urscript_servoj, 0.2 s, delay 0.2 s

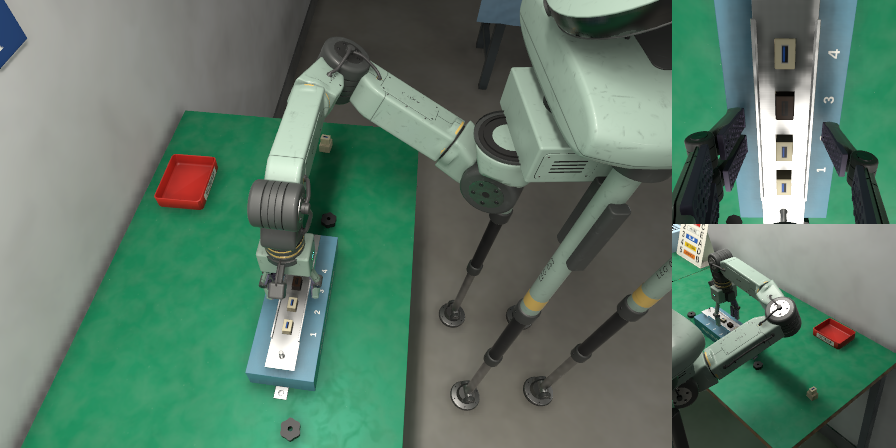R joints 32 111 -78 110 -66 94 -1, 615 197 98, 0 0 -100, -99 14 0, 68. Torso joints 554. Base. Camera 528 599 857, 1 -58 -81, -100 1 -2
servoj([0.5670, 1.9299, -1.3559, 1.9254, -1.1588, 1.6401, -0.0176])
rq_move(111)
set_torso([0.554])
set_base([0.000, 0.000, 0.0000])

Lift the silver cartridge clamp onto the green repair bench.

servoj([0.5662, 1.9149, -1.3789, 1.9443, -1.1807, 1.6177, -0.0088])
set_base([0.000, 0.000, -0.0003])
